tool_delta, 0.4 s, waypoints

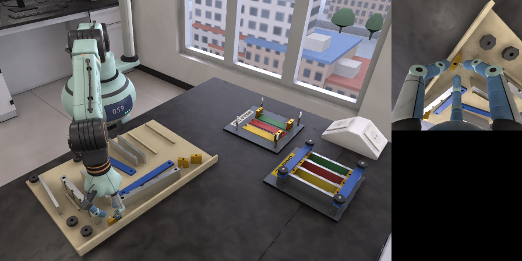R -234 666 555, 5 100 -4, -77 6 64, 30, tips 0 -23 147, 20 12 146, -20 12 147. Base. Camera 733, 0 58 82, 100 0 0

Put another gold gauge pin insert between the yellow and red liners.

R500500524t500500500i500501499m500500500
